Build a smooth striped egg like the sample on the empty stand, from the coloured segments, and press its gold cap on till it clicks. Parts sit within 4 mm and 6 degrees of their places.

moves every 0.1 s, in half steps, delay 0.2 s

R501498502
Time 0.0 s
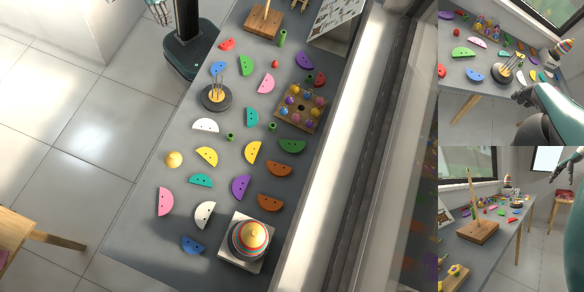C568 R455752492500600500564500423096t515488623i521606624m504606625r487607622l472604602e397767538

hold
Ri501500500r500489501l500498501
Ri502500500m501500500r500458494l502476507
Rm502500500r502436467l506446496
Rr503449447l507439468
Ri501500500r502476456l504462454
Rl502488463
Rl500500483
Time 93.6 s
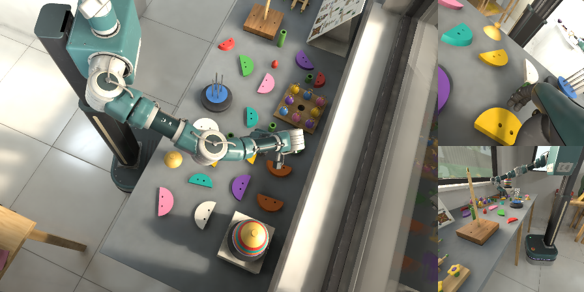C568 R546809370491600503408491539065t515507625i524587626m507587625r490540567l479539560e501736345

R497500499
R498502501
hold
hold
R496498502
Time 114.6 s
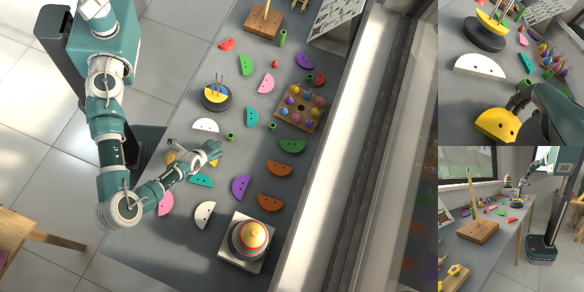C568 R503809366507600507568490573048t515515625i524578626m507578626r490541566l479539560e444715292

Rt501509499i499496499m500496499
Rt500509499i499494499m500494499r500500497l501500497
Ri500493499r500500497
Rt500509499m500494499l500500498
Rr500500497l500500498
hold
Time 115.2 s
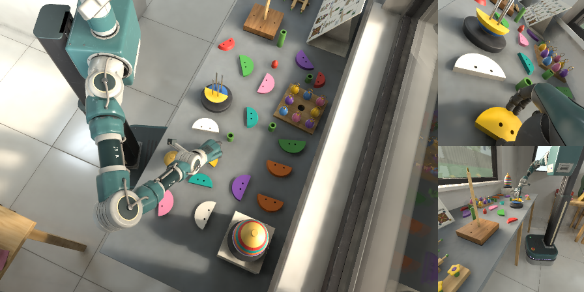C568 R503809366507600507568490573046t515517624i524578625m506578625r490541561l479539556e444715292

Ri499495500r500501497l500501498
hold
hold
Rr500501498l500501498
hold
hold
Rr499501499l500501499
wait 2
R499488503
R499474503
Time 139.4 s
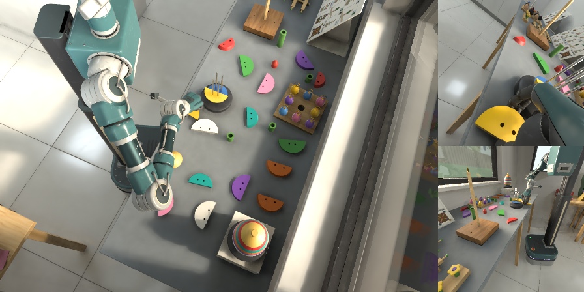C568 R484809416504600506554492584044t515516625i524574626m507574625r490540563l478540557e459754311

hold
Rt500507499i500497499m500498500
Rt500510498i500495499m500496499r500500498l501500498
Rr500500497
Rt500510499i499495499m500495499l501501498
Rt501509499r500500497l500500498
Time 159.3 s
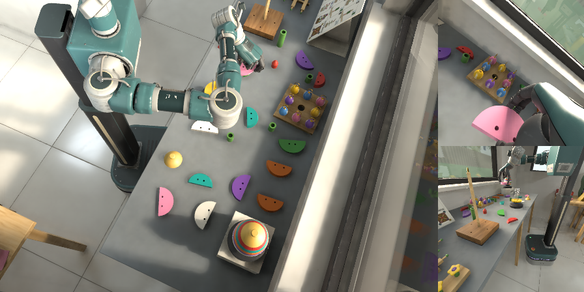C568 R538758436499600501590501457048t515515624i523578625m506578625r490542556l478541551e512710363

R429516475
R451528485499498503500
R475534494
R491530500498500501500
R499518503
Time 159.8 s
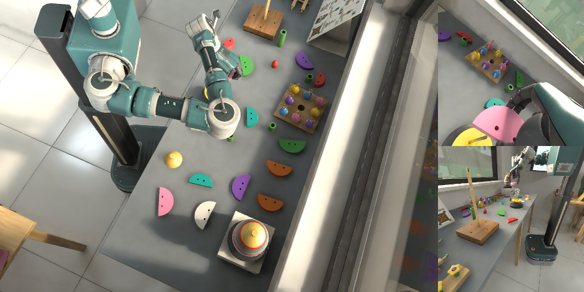C568 R517761428498600501592502460048t515515624i523578625m506578625r490542556l478541551e511716357

hold
R496500502
hold
hold
hold
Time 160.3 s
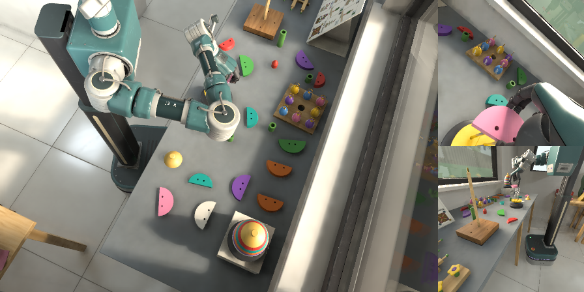C568 R517765428498600501591502460048t515515624i523578625m506578625r490542556l478541551e511717357

hold
hold
hold
R499500503
R498500505
Re506362513
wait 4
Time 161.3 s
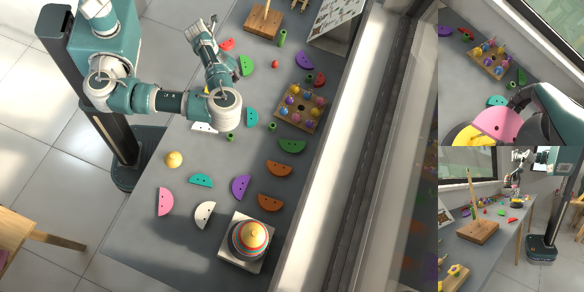C568 R517765428499600500592501460048t515515624i523578625m506578625r490542556l478541551e512701359

R500500500499500503500
R497502499
R496504500499502503500
R496504502
R499502503498500501500
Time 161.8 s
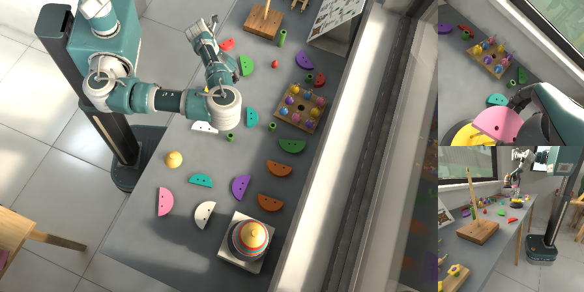C568 R517765428497600500591503460048t515515624i523578625m506578625r490542556l478541551e511700359

R499502503
R498504501
hold
R498502501
R497502503e500494500
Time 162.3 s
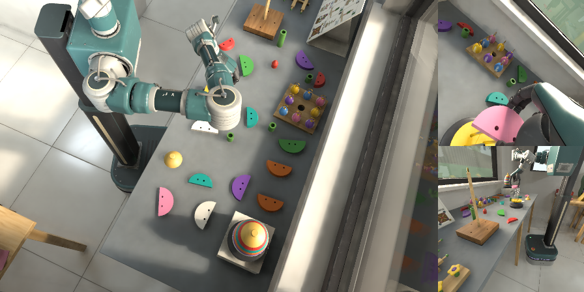C568 R517766428496600500591504459048t515515624i523578625m506578625r490542556l478541551e512701359

R497504503
hold
R499502503
R499504503
R498504501
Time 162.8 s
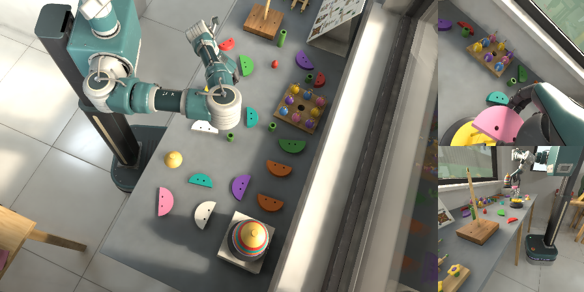C568 R517767428496600500591504459048t515515624i523578625m506578625r490542556l478541551e512701359

R498504501
R496504502
R496506502
R496506502
R499508503t502512499i500494500m499494499
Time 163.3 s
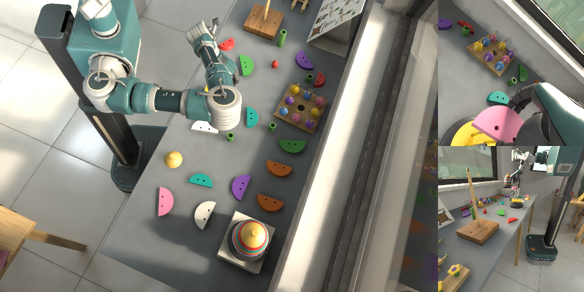C568 R517768428496600500591504459048t515515624i523578625m506578625r490542556l478541551e512702359

R497508503
R496508502499500498500
R496508502
R497508503499500498500
R497506503498500496500
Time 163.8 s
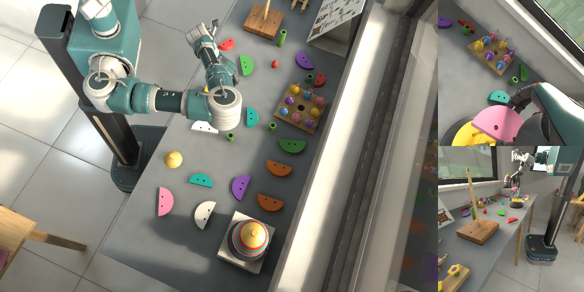C568 R517770428496600499591503459048t516516625i524578626m506578625r490542556l478541551e512703360

R496506502
R496506502499500498500t500512498
R496508502499500498500
R497508503498500496500
R497508503498500496500
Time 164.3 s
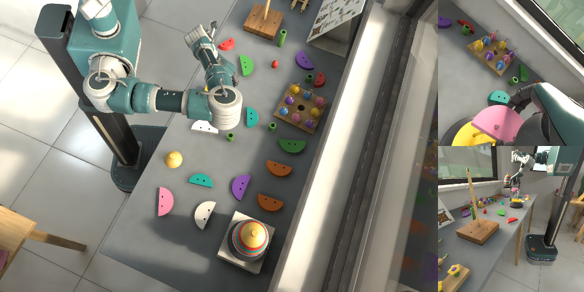C568 R517772428498600499591501459048t516516625i524578626m506578625r490542556l478541551e512704361

R497508503
R496506502499500498500
hold
hold
Rt500508499i500495499m500495499
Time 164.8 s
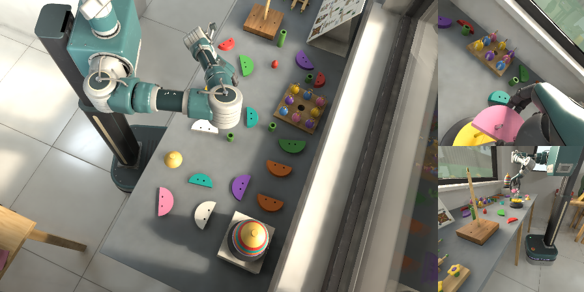C568 R517774428500600498591499459047t515516624i524578626m506578626r490542556l478541551e512705362

Rt500503500i500498500m500498500
Rt500499500i500501500m500501500
Rt500499500i500501500m500501500
Rt500498500i500502500m500502500
Rt500498500i500502500m500502500
Rt500494500i499506500m500505500r500499501l500499501
Rt500493500i499506500m500506500r501497503l501498503
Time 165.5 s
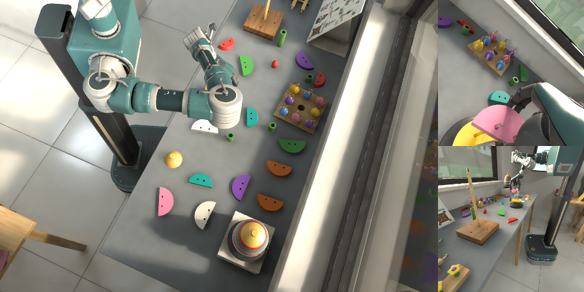C568 R517775428501600498591498459052t515514624i525581626m506581626r490542556l478541551e512705362

Rr500498506l501498505
hold
Rr500500503
Rr500500502l500500502
Rr500500502
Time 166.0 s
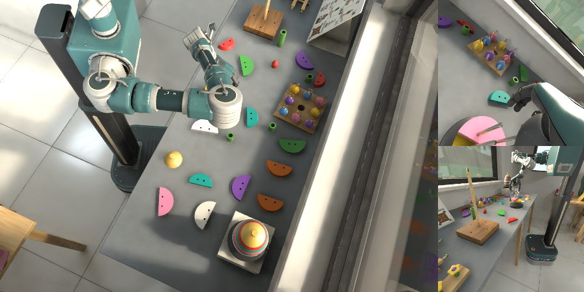C568 R517775428501600498591498459065t515507624i524587626m506587626r490540562l479539556e512705362

Rr500500502l500500502
Rr500500502l500500502
Rr500500502
Rl500500502
R499498503
R499488503
R499472503
R498454501e498470495
R502446495e495444489
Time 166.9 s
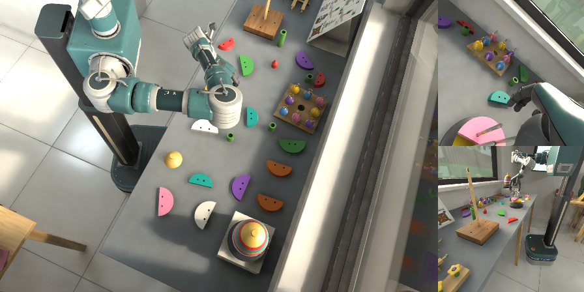C568 R517774428501600498591498459066t515507624i524587626m506587626r490540566l479539560e512705362

R510456469500494500500e485434458
R519470441500488500500e475452421
R527486420500486500500e466476397
R529496414501486502500e458490389
R525504414501486502500m501500499e451504388
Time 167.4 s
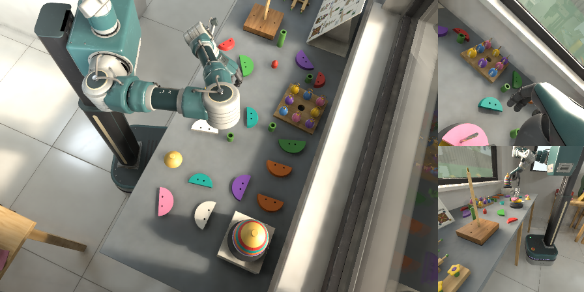C568 R520762419501600498593498464066t515507624i524587626m506587626r490540566l479539560e507691347

R520510414500486500500e443520390
R512518415500486500500e436524397
R507524413500488500500e430520404
R499528417500490500500e425520413
R492534420500492500500e423522423
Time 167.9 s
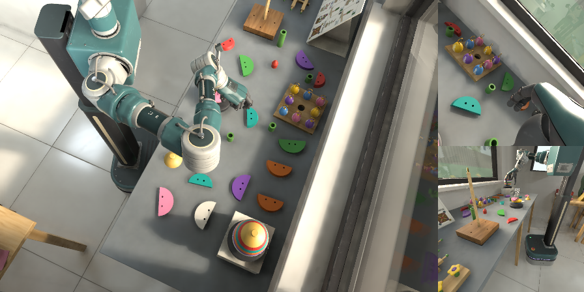C568 R526765394500600499597500477066t515507624i524587626m507587625r490540566l479539560e491695319

R488538420500492500500e417526428
R486538421500492500500e413524434
R484540422500494500500e412526441
R487538423500494500500e408524448
R486540421500492500500e405520455
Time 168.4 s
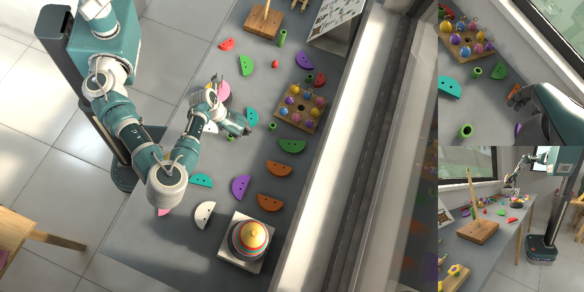C568 R524774374500600499599500485066t515507624i524587626m507587625r490540566l479539560e473700303

R484538422500492500500e400526460
R477534420500494500500e398522470
R471534421500494500500e394522476
R460528426500494500500e391520484
R450526428500494500500e390512491
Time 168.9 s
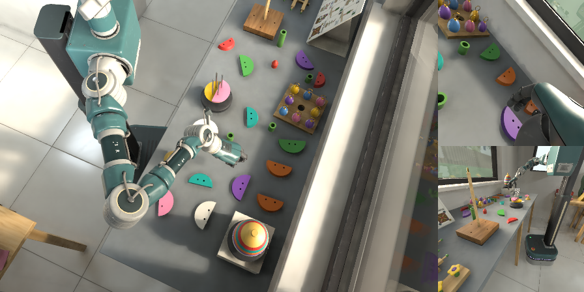C568 R519786349499600499600501492066t515507624i524587626m507587625r490540566l479539560e442707291

R440520435e389506498
R434516442500496500500e391504506
R433514445500496500500e391502512
R431514446500496500500e396496519
R428514447500496500500
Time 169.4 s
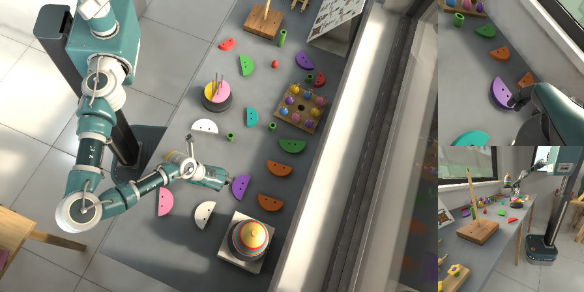C568 R504792331499600499600501497066t515507624i524587626m507587625r490540566l479539560e413709291

R426512453501496502500
R419510462
R413510474
R410506491
R412502505501498502500
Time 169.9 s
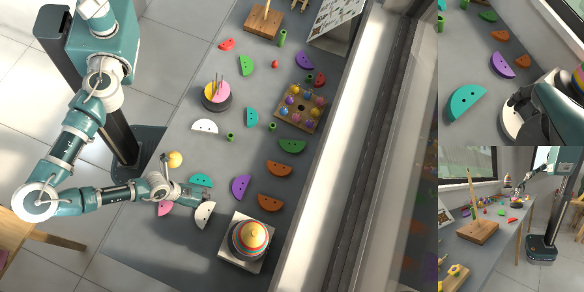C568 R486795318499600500600501500066t515507624i524587626m507587625r490540566l479539560e393705297

R424506513e450470536
R443514511
R470524507
R488528503
R501518502
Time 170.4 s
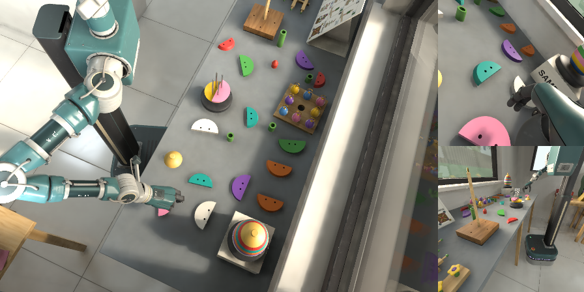C568 R463798318498600500600502501066t515507624i524587626m507587625r490540566l479539560e376698308

hold
hold
hold
R501500502
hold
R503502501
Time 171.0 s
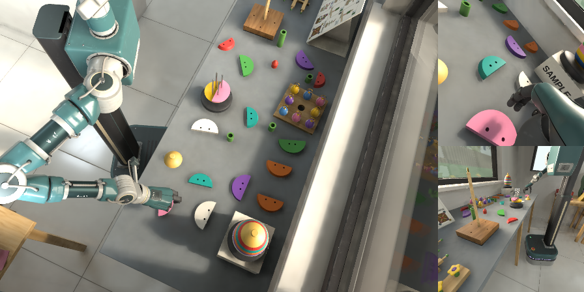C568 R463801318498600500600502501066t515507624i524587626m507587625r490540566l479539560e376700308

hold
R503500501
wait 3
R502504504
R502508505
R502510504
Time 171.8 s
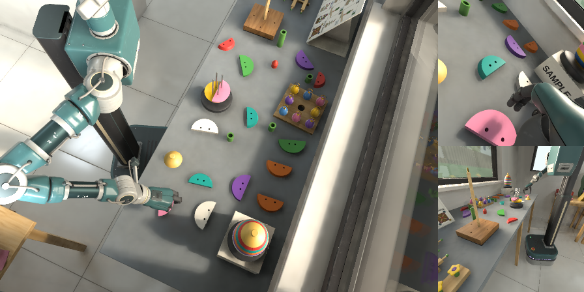C568 R463801318498600500600502501066t515507624i524587626m507587625r490540566l479539560e377700307

R503510503
R503510503
R502510504498500501500
R502510504
R502510504
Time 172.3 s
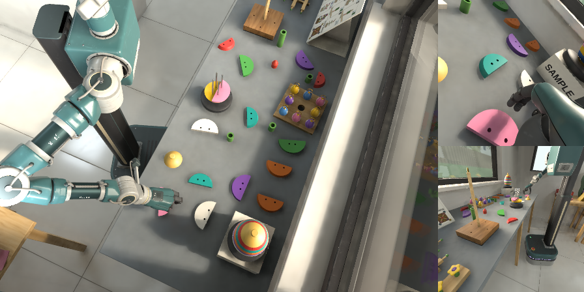C568 R463804318498600500600502501066t515507624i524587626m507587625r490540566l479539560e377704307

R501510502
R501510502
R501510502
R501510502
R501510502
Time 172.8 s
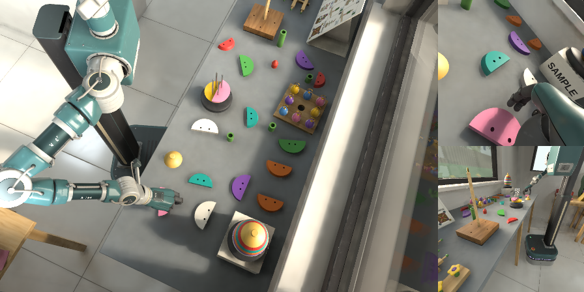C568 R463807319498600500600502501066t515507624i524587626m507587625r490540566l479539560e377706307

R499510503
R499508503
R501504502
R503504501
hold
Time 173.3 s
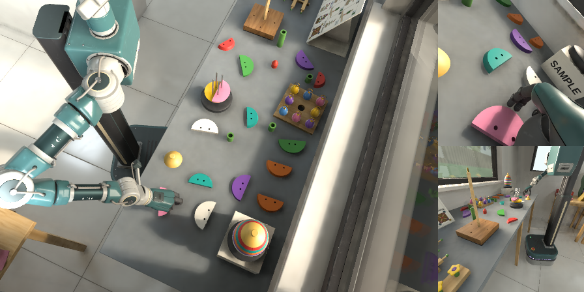C568 R463809319498600500600502501066t515507624i524587626m507587625r490540566l479539560e377709307

R501502502
R499502503
hold
hold
hold
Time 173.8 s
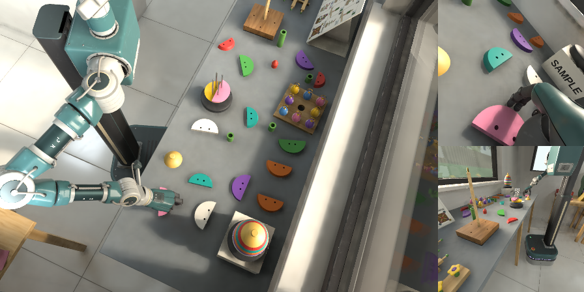C568 R463810319498600500600502501066t515507624i524587626m507587625r490540566l479539560e377709307

Rt500506500i500497499m500494500
Rt500511500i500491499m500489500
Rt500511500i500489500m500489500
Rt500503500i500499500m500499500l500500499
Rt500506499i500499500m499498499r500501498l500500498
Rt500511499i500498500m499496499r500500497l501500497
Rt500510499i500496500
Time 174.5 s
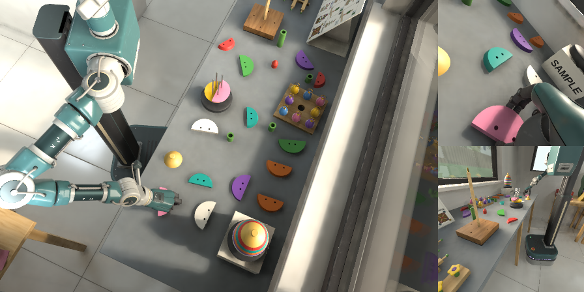C568 R463810319498600500600502501050t515514625i524579626m507579625r490540566l479539560e377709307

Rt500511499i500493500m500493499r500500497l501501497
Rm500492499r500500497
Rl500500498
Rr500500497l500500498
hold
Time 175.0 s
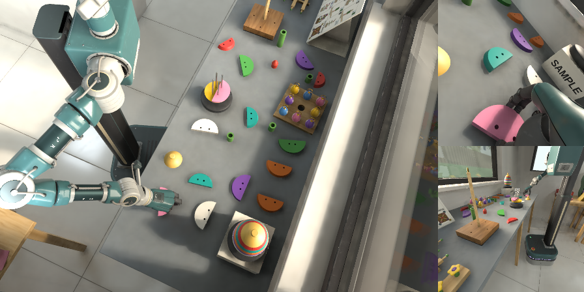C568 R463810319498600500600502501048t515516625i524579626m506578625r490540561l479540555e377709307

Rt501512498i499495499r500501497l500501498
hold
hold
Rr500501498l500501498
hold
hold
Rr499502499
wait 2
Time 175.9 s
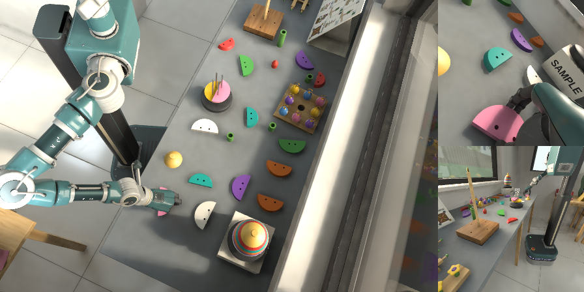C568 R463810319498600500600502501048t515516624i524579625m506578625r490543556l478542551e377709307

R501486502
R501472502
R506458504500496500500
R517450508500490500500
R535456510500480500500
R551470516500470500500
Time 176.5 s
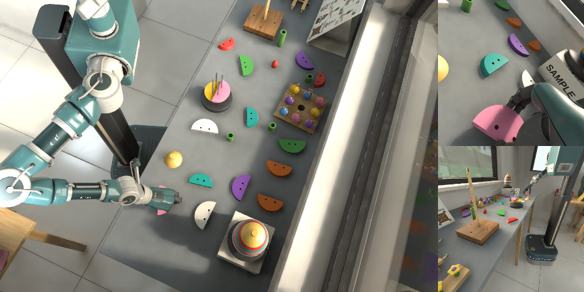C568 R464803319498600500600502503048t515516624i524579625m506578625r489543556l478542551e377704306

R559480519501466502500
R559482519501464502500e595462463
R555482523500464500500
R549480526499466498500t499512499m501494499
R542482534499466498500
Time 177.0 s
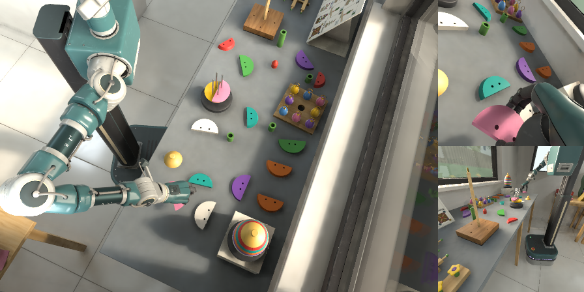C568 R478795322497600499595503532048t515516624i524578625m506578625r489543556l478542551e398691297

R537482538499464498500
R531482543500464500500
R525480546500464500500
R523480545500464500500
R521480545500464500500t502512498
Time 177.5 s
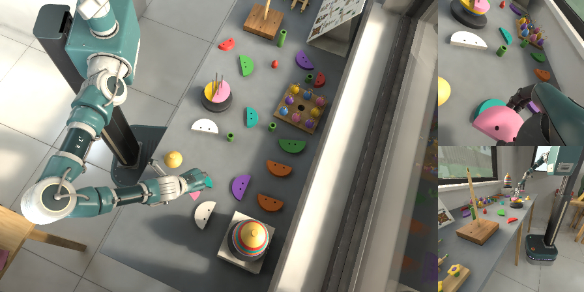C568 R488790331498600498579503561048t514516625i524578625m507578625r489543556l478542551e411690293

R521480545500464500500
R521480545500464500500
R523482545502466499500
R521482545502466499500
R520482544500464500500
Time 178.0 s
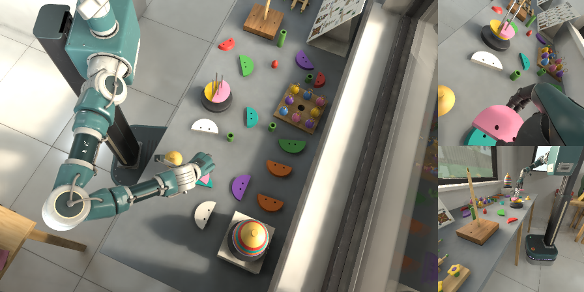C568 R494785343499600498554503584048t515516624i524578625m507578625r489543556l478542551e418699291

R520482544500464500500
R520482544500466500500
R516482545500466500500
R513480549500464500500
R513478551500464500500
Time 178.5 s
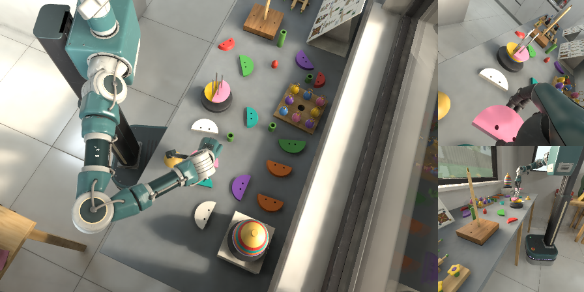C568 R500781354500600498523502597048t515516624i524578625m507578625r489543556l478542551e430710290

R507476554500464500500
R502476556500464500500
R498474558500466500500
R496474559500466500500
R496474559500464500500
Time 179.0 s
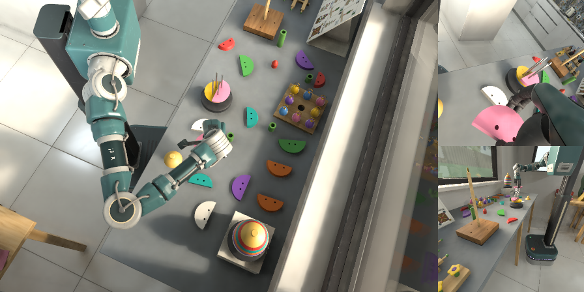C568 R503775368500600498489502599048t515516624i524578625m507578625r489543556l478542551e446721293

R496474559500464500500
R494472560500466500500
R494472560500466500500
R494472560500464500500
R494472560500464500500
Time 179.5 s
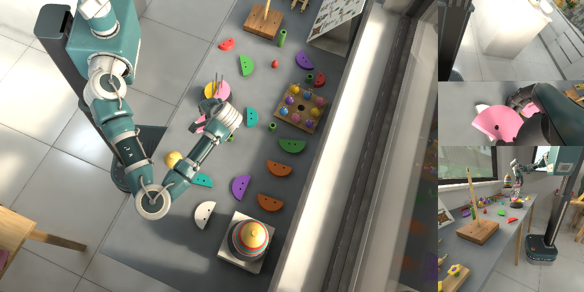C568 R502767384501600498457502590048t515516624i524578625m507578625r489543556l478542551e464728301

R495472562500464500500
R496474563500464500500
R499478571500466500500e574490565
R501482579500466500500e573486574
R504486586500468500500
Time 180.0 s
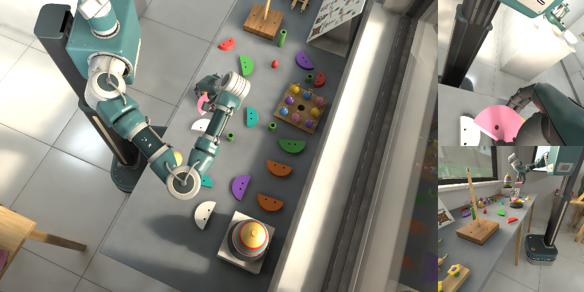C568 R502760403502600499427502568048t515516624i524578625m507578625r489543556l478542551e488730319

R508492591500470500500
R510496594500472500500m499493498
R510500590502474499500
R508514571501480497500
R506526548499488498500
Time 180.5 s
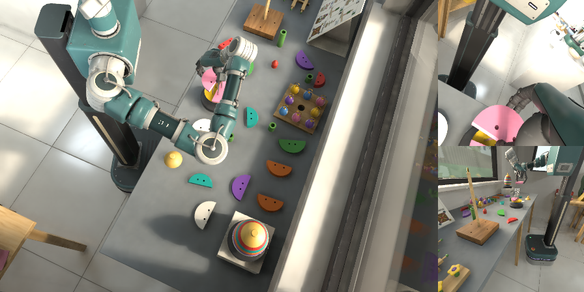C568 R504758425501600499412501547048t515516624i524578625m507578625r489543556l478542551e502729340

R502530523500494500500
R499528507
R498516501
hold
hold
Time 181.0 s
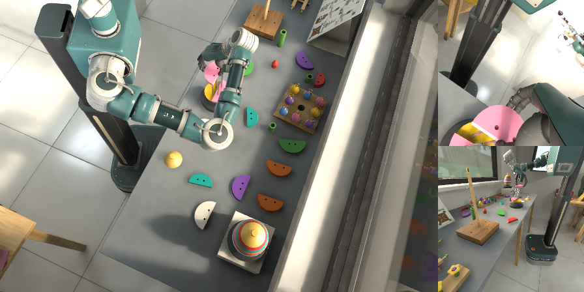C568 R506765433502600499408502539048t516516624i523578625m506578625r489543556l478542551e506732352

R497500503
hold
hold
R495500502
hold
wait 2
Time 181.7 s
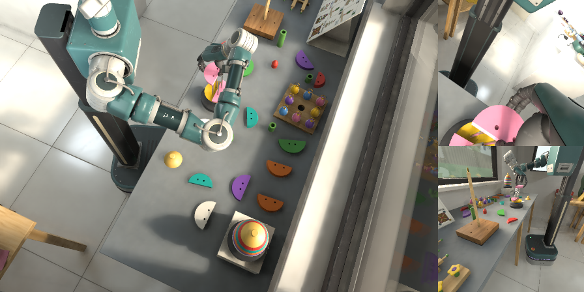C568 R505765433502600500408502539048t516516624i523578625m506578625r489543556l478542551e506733352

Re502492499
R496502502499498498500
R496504502500498496500t499512499
R496504502500498496500
R497504499
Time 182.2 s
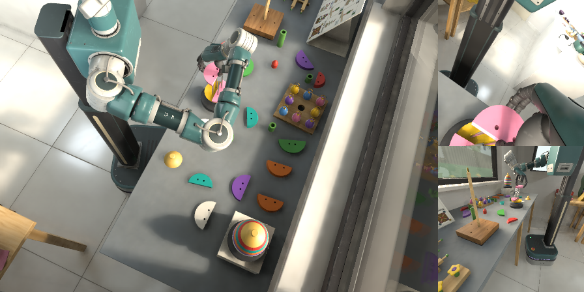C568 R505765433503600500408503538048t515516624i523578625m506578625r489543556l478542551e506732352

R498504501
hold
R497502503
R497504503
hold
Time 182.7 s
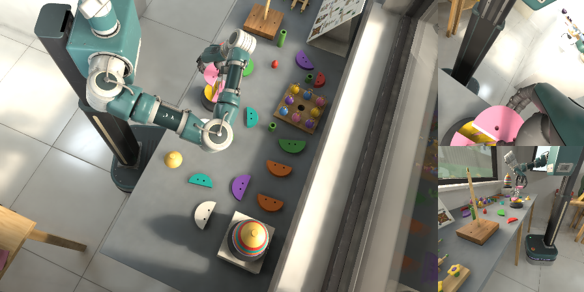C568 R505766433504600500407504538048t514516625i523578625m506578625r489543556l478542551e506732352

R498502501
R498502501
R499504503
R497504503
R497504503
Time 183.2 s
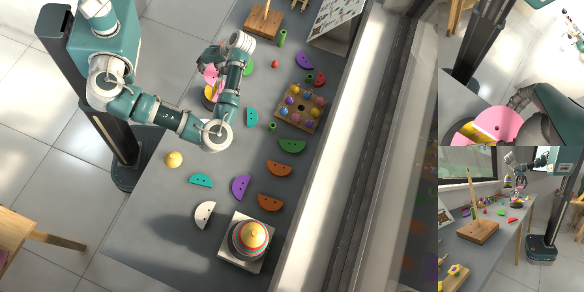C568 R505767433504600500407504538048t514516625i523578625m506578625r489543556l478542551e506732352

R498504501t501512498m501494499
R498504501
R499506503
R499506503
R496506502
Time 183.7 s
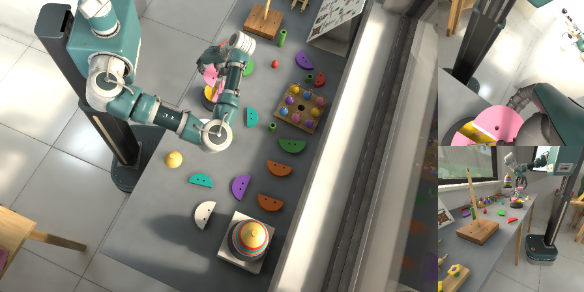C568 R505769433504600500407504538048t515516624i524578625m507578625r489543556l478542551e505733352

R496506502
R499508503
R499508503
R498506501501500502500
R498506501
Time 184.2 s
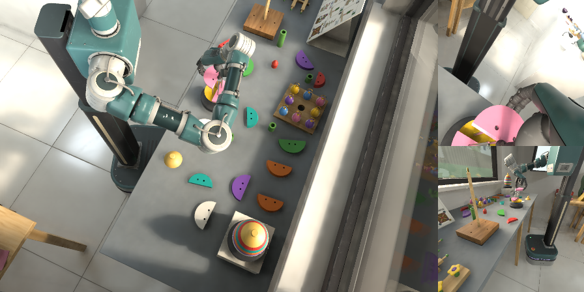C568 R505771433504600500407504538048t515516624i524578625m507578625r489543556l478542551e505734352

R498506501501500502500
R499506503501500502500
R499508503501500502500
R499508503501500502500
R499506503502500504500
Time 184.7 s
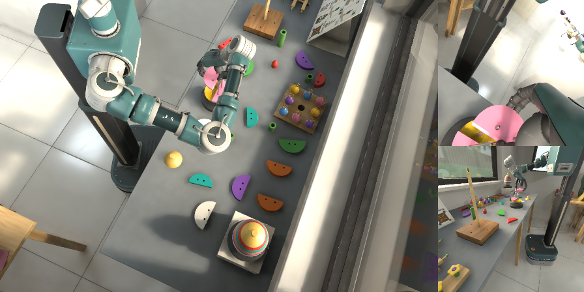C568 R505773433502600501407502538048t515516624i524578625m507578625r489543556l478542551e504736351

R499506503
R498508501501500502500
R498506501
Rt502512498m499493498
hold
